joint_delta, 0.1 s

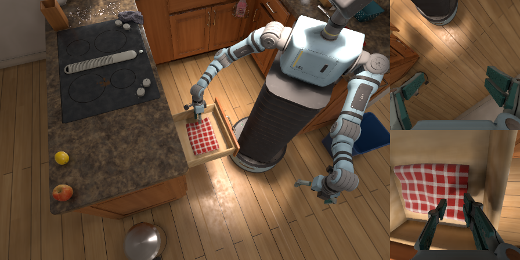R joints -1 44 79 54 -73 -142, 329 -433 796, 16 14 -98, -72 -66 -21, 36. L joints 66 0 45 0 -111 0, 552 212 1028, 0 0 -100, 0 100 0, 120. Torso joints 421. Camera 923 -159 1970, -39 -20 -90, -45 89 0

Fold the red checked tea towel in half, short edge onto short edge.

R453542581527518633500 L500500501500500500500
